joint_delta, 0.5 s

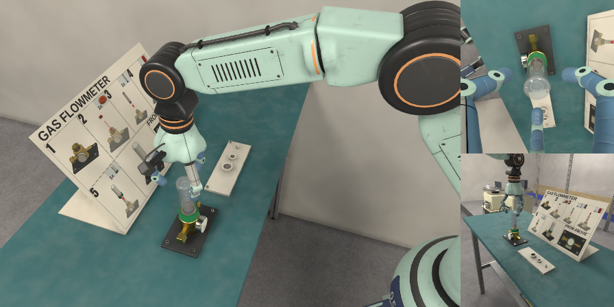R joints 19 25 76 3 70 42, 519 -170 172, 1 0 -100, 47 -88 0, 72, tips 0 -44 146, 38 22 146, -38 22 146. Torso joints 232. Camera 431 303 704, -1 -72 -69, -100 1 0

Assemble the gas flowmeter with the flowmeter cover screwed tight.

R504481444499576501515t500492501i507504501m493504501
